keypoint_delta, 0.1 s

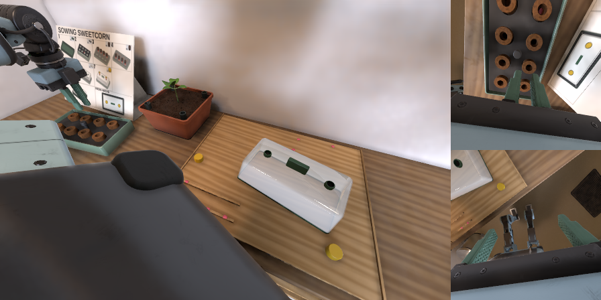R 240 144 -36, 0 100 0, 70 0 -72, 110. L -467 291 469, -1 100 0, 30 0 95, 18. Base. Head 46 48. Camera 415, 0 74 67, 100 0 0

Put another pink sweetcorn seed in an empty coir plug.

R500500500 L546498482502500500501500500 B500500500
